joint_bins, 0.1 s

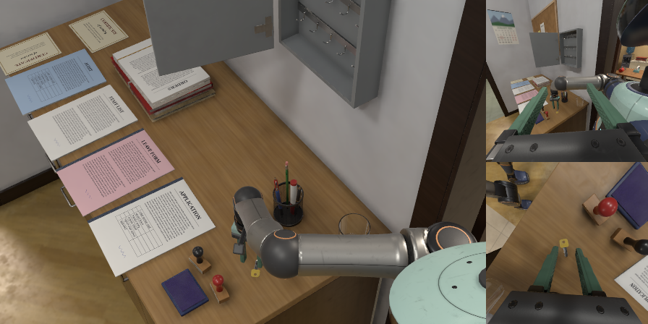R joints 96 -16 124 85 82 62 -146, 459 -369 856, 0 6 -100, 99 -17 -1, 34. L joints 56 28 14 133 -67 86 14, 270 111 1347, 12 -99 -7, -99 -13 5, 80. Torso joints 383. Camera 221 444 2206, 18 -63 -75, -97 -22 -6

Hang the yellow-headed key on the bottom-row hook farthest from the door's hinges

126 127 130 129 130 123 114 110 128 128 128 128 128 128 128 255 128
